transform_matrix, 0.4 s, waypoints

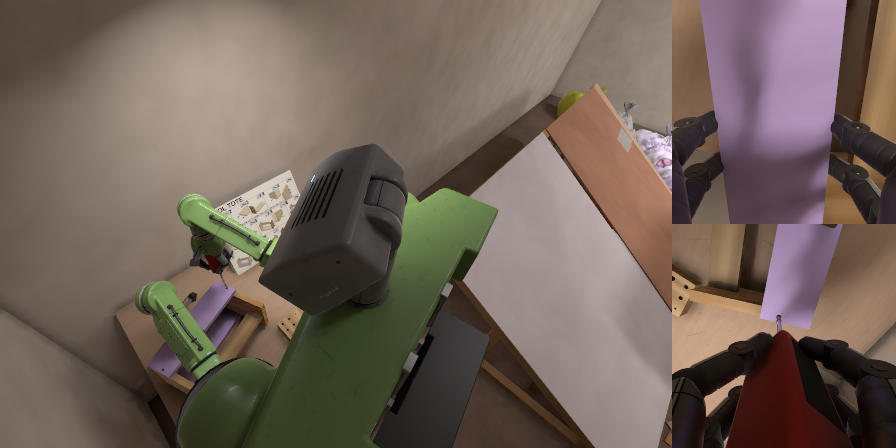R 570 -77 320, 7 -2 -100, 90 44 5, 17, tips 23 -15 144, 18 18 146, -18 14 145, -18 -17 145. L 539 114 168, 2 -2 -100, -99 -17 -1, 78, tips 19 40 147, 18 -54 148, -18 -53 147, -18 41 146. Base. Camera -54 210 1158, 36 -57 -74, -82 -56 3
right matrix: -0.434 0.898 0.068 0.570 0.899 0.437 -0.022 -0.077 -0.050 0.052 -0.997 0.320; gripper: 0.017; thumb: 0.023 -0.015 0.144; index: 0.018 0.018 0.146; middle: -0.018 0.014 0.145; ring: -0.018 -0.017 0.145
left matrix: 0.165 -0.986 0.018 0.539 -0.986 -0.166 -0.019 0.114 0.022 -0.014 -1.000 0.168; gripper: 0.078; thumb: 0.019 0.040 0.147; index: 0.018 -0.054 0.148; middle: -0.018 -0.053 0.147; ring: -0.018 0.041 0.146
base: 0.000 0.000 0.000

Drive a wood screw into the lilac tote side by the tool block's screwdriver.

right matrix: -0.430 0.901 0.061 0.568 0.902 0.432 -0.018 -0.076 -0.043 0.047 -0.998 0.311; gripper: 0.002; thumb: 0.018 0.017 0.123; index: 0.018 -0.031 0.109; middle: -0.018 -0.030 0.111; ring: -0.017 0.031 0.110
left matrix: 0.166 -0.986 0.014 0.539 -0.986 -0.166 -0.018 0.114 0.021 -0.011 -1.000 0.164; gripper: 0.063; thumb: 0.018 0.012 0.141; index: 0.019 -0.011 0.142; middle: -0.017 -0.002 0.137; ring: -0.017 -0.007 0.129
